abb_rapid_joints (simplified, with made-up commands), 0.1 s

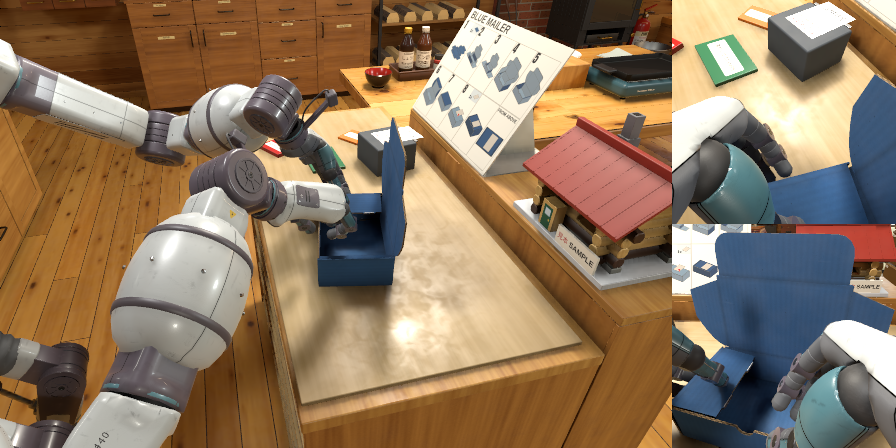R joints 69 43 -47 126 28 -73 85, 698 -56 884, 16 51 -85, 97 -22 5, 19, tips 21 38 153, 30 77 154, 5 77 154. L joints 76 25 -47 109 23 -111 136, 774 73 859, 39 -41 -83, -22 -91 35, 44, tips 22 -26 153, 30 -90 154, 6 -91 154. Torso joints 385. Base. Camera 538 -760 1388, 21 79 -57, 96 -26 -1
T_ROB_R: MoveAbsJ [69.1,43.1,-47.0,125.7,28.5,-72.5,85.1], v10, fine, tool0;
T_ROB_R: g_MoveTo 19.0;
T_ROB_R: Set_thumb [20.7,37.7,153.3];
T_ROB_R: Set_index [30.2,76.9,154.3];
T_ROB_R: Set_middle [5.4,77.1,154.2];
T_ROB_L: MoveAbsJ [76.2,25.3,-47.4,109.1,22.5,-111.5,136.3], v10, fine, tool0;
T_ROB_L: g_MoveTo 43.7;
T_ROB_L: Set_thumb [21.8,-26.4,153.2];
T_ROB_L: Set_index [29.9,-90.1,154.4];
T_ROB_L: Set_middle [5.9,-90.9,154.4];
Set_torso [384.9];
Set_base [0.0,0.0,0.0];

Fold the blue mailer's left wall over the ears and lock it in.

T_ROB_R: MoveAbsJ [70.1,45.0,-47.9,124.7,29.5,-66.1,77.7], v80, fine, tool0;
T_ROB_R: g_MoveTo 18.3;
T_ROB_R: Set_thumb [20.8,38.8,153.4];
T_ROB_R: Set_index [30.2,77.3,154.0];
T_ROB_R: Set_middle [5.4,77.5,154.0];
T_ROB_L: MoveAbsJ [76.2,25.2,-47.5,109.0,22.4,-111.4,136.3], v10, fine, tool0;
T_ROB_L: g_MoveTo 42.2;
T_ROB_L: Set_thumb [21.4,-26.8,152.7];
T_ROB_L: Set_index [30.1,-90.6,154.3];
T_ROB_L: Set_middle [6.0,-90.6,154.3];
Set_base [0.0,-0.1,0.0];
